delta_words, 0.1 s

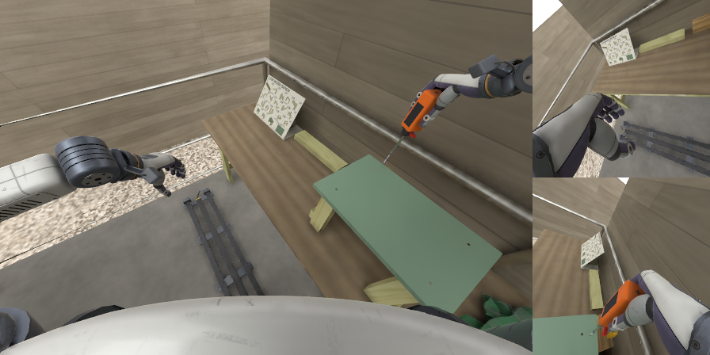R 431 284 456, -14 97 18, -2 -19 98, 37, tips 10 11 127, 20 63 127, -3 64 134, -10 41 57, -22 41 52. L -274 429 314, 0 100 0, -27 0 -96, 54, tips 15 -13 125, 21 -81 126, 4 -82 125, -13 -81 122, -27 -84 109. Base. Head 0 52. Camera 844, 0 79 62, 100 0 0

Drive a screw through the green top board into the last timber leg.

R left 20 down 5 away 1 ccw 3 close 15t502527499i500484496m504485495r499500500l500500500 L right 0 tipaway 0 close 1t501500500i501501500r500500500l500500500 B500500500 E499500
